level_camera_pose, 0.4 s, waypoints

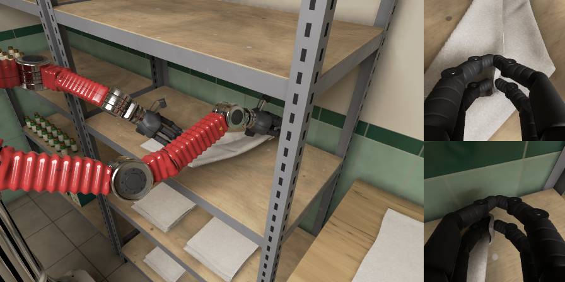R 227 540 853, 76 44 47, 53 0 -85, 0, tips 18 -2 147, 18 7 148, -18 4 146, -18 -9 149. L -113 580 829, 72 67 17, 23 0 -97, 0, tips 18 3 146, 18 -6 148, -18 -9 147, -18 7 148. Camera 1580, 0 58 82, 100 0 0
R557635463576544547553500415000t500500500i500500500m500500500r500500500 L472645457572567517523500403000t500500500i500500500m500500500r500500500

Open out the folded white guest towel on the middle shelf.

R557629463576544547552500415000t500531477i500456464m500459468r500547464 L472639457572567517523500403000t500470479i500544464m500544468r500454465
